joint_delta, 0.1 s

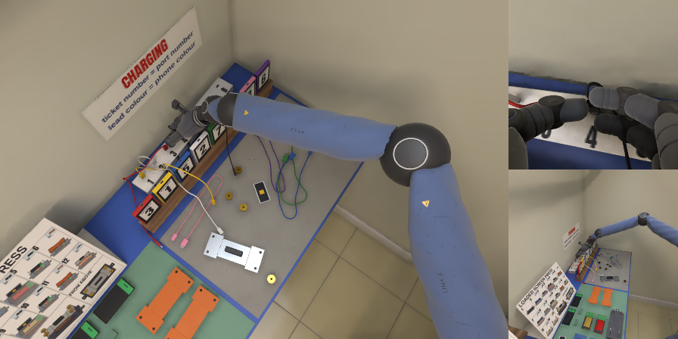R joints 7 105 -42 68 -21 18 -145, 583 -1163 883, 57 -26 -78, -60 -78 -17, 3, tips 0 -17 159, 15 5 159, -15 12 159. Torso joints 595. Base. Camera 427 -610 1880, -8 -35 -94, -98 19 1

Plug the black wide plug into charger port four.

R493501506497490511496497t500505497i500497499m500499500 B500500500
